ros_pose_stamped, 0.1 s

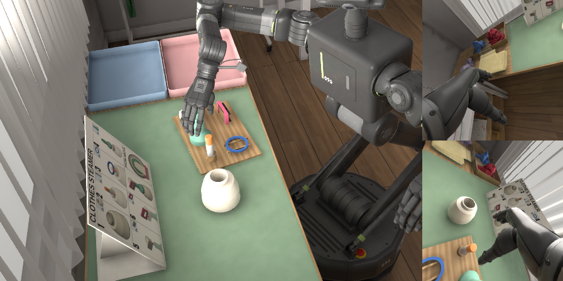R 516 -144 196, 12 0 -99, 83 56 10, 96, tips 15 -12 123, 21 106 124, 4 106 125, -13 107 122, -28 104 102. L 339 501 280, 0 0 -100, -100 0 0, 96, tips 15 12 123, 21 -106 124, 4 -106 125, -13 -107 122, -28 -104 102. Base. Camera 1044 879 1192, -34 -64 -68, -83 54 -9
right_pose: {position: {x: 0.5155, y: -0.1436, z: 0.1957}, orientation: {x: 0.470, y: 0.881, z: 0.029, w: 0.050}}
right_gripper: {position: 0.0960}
right_thumb: {thumb_x: 0.0150, thumb_y: -0.0121, thumb_z: 0.1231}
right_index: {index_x: 0.0211, index_y: 0.1057, index_z: 0.1242}
right_middle: {middle_x: 0.0040, middle_y: 0.1064, middle_z: 0.1253}
right_ring: {ring_x: -0.0125, ring_y: 0.1068, ring_z: 0.1216}
right_little: {little_x: -0.0282, little_y: 0.1044, little_z: 0.1022}
left_pose: {position: {x: 0.3385, y: 0.5008, z: 0.2801}, orientation: {x: 0.707, y: -0.708, z: 0.000, w: 0.001}}
left_gripper: {position: 0.0960}
left_thumb: {thumb_x: 0.0150, thumb_y: 0.0120, thumb_z: 0.1231}
left_index: {index_x: 0.0211, index_y: -0.1056, index_z: 0.1242}
left_middle: {middle_x: 0.0040, middle_y: -0.1062, middle_z: 0.1253}
left_ring: {ring_x: -0.0126, ring_y: -0.1069, ring_z: 0.1215}
left_little: {little_x: -0.0282, little_y: -0.1044, little_z: 0.1022}
base: {forward: 0.0000, left: 0.0000, turn_left: 0.000}

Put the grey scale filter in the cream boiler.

right_pose: {position: {x: 0.5007, y: -0.1527, z: 0.1851}, orientation: {x: 0.495, y: 0.869, z: 0.003, w: 0.009}}
right_thumb: {thumb_x: 0.0149, thumb_y: -0.0120, thumb_z: 0.1231}
right_index: {index_x: 0.0211, index_y: 0.1056, index_z: 0.1243}
right_middle: {middle_x: 0.0039, middle_y: 0.1063, middle_z: 0.1253}
right_ring: {ring_x: -0.0126, ring_y: 0.1067, ring_z: 0.1216}
right_little: {little_x: -0.0282, little_y: 0.1043, little_z: 0.1022}
left_pose: {position: {x: 0.3385, y: 0.5007, z: 0.2802}, orientation: {x: 0.707, y: -0.708, z: 0.000, w: 0.001}}
base: {forward: 0.0000, left: -0.0002, turn_left: 0.000}
